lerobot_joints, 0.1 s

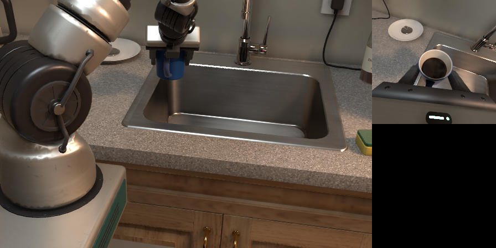R joints 42 44 36 111 -6 -8 -30, 659 -62 261, 70 16 -70, 22 -98 -1, 78. Torso joints 280. Camera -523 -283 766, 85 12 -50, 16 -99 3
{"j1.pos": 42.2, "j2.pos": 44.2, "j3.pos": 36.3, "j4.pos": 111.0, "j5.pos": -5.6, "j6.pos": -8.4, "j7.pos": -29.8, "grip.pos": 61, "t1.pos": 280.0}

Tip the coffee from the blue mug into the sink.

{"j1.pos": 32.0, "j2.pos": 48.2, "j3.pos": 24.0, "j4.pos": 103.5, "j5.pos": 2.8, "j6.pos": -12.4, "j7.pos": -27.1, "grip.pos": 53, "t1.pos": 280.1}
